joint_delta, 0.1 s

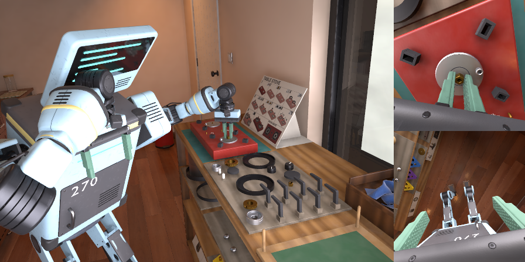R joints 127 16 -55 121 -60 115 -65, 292 -65 1150, 0 0 -100, 0 -100 0, 110. L joints -32 59 83 111 82 -114 -83, 208 637 973, 0 0 -100, -95 -32 0, 15. Torso joints 407. Base. Camera 929 -491 1479, -59 74 -33, 79 60 -8

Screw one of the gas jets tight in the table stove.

L494500503501502504301495 B500500500
